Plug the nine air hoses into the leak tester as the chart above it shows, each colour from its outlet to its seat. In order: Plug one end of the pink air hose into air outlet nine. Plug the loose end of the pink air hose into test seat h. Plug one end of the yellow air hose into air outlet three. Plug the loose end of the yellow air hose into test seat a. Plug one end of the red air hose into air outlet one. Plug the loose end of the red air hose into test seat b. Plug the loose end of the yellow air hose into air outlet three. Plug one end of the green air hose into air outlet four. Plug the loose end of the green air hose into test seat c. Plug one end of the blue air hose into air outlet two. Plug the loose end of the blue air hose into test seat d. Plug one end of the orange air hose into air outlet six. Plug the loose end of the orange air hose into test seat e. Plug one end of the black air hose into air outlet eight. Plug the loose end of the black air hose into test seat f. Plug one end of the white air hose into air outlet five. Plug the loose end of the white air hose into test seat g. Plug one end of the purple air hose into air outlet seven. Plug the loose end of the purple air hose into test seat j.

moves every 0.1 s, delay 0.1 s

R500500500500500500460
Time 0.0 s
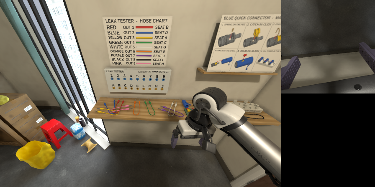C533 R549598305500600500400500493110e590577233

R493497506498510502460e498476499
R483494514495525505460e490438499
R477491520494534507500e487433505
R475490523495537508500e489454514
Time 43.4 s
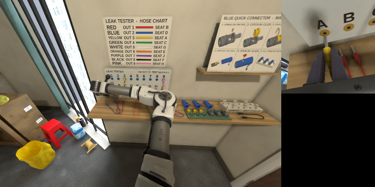C533 R443597410503560580600501496013e525563330

R500501512
R501500515
R501499517
R502500517
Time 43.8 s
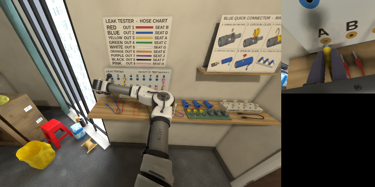C533 R443597414503560580600501496013e524564331

R502500517
R501500515
R501500510
hold
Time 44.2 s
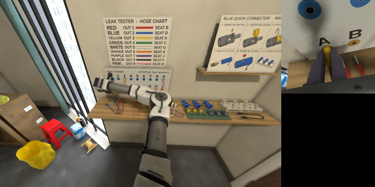C533 R443597419503561579600501496013e522565332

hold
R501500505501500500514
R500499502
R500499501
R500500500501500500500
hold
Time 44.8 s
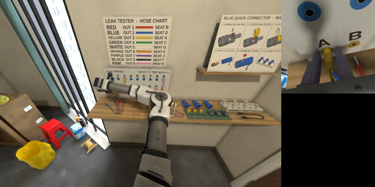C533 R443597419503560580600501496027e522564332

R499497498
R496485490
R492473479
R492473466
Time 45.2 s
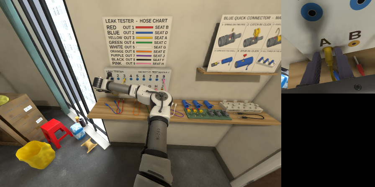C533 R442594417503560580600501496027e522563331

R494479455499500500500
R496488447
R499495443499499500500
R507505444499497500500
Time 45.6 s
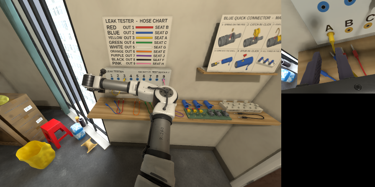C533 R440585402503560580600501496027e525556329

R517514449500496500500
R529524461501494500500
R538532473502492500500e552514477
R542537483502490500500
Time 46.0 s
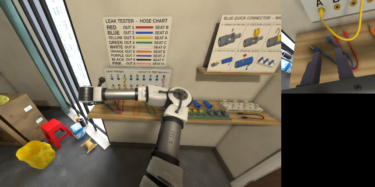C533 R445588379498559580600501501027e539557324

R542539490503489500500
R538540504504488500500
R531540518504488501500
R520535531504490501500e523529480
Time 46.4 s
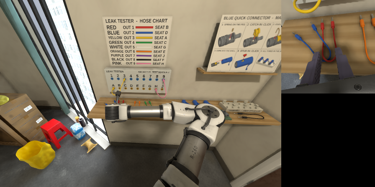C533 R463604373486556582599500517027e563568310

R509528539504493501500e507523495
R499519542505496501500e495522508
R493512541505498501500e489519514
R491507533504499501500e487513515
